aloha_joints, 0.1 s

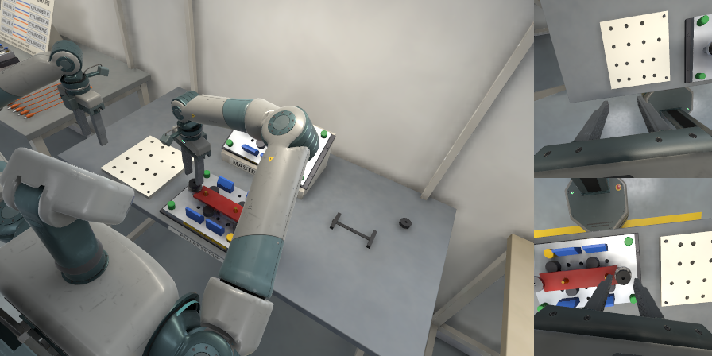R joints 117 -8 -107 87 -61 72 101, 499 179 115, 0 0 -100, 25 97 0, 49. L joints 104 84 -76 121 106 -113 40, 399 493 185, 0 0 -100, 0 -100 0, 66. Torso joints 624. Base. Camera -45 -347 867, 64 31 -71, 52 -85 9
[1.812, 1.470, -1.319, 2.108, 1.855, -1.975, 0.704, 0.51, 2.044, -0.140, -1.869, 1.524, -1.061, 1.258, 1.761, 0.38, 0.624, 0.000, 0.000, 0.000]

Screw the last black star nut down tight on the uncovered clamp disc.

[1.811, 1.464, -1.321, 2.105, 1.853, -1.974, 0.706, 0.51, 2.040, -0.138, -1.870, 1.522, -1.062, 1.258, 1.756, 0.38, 0.624, 0.004, -0.002, 0.000]
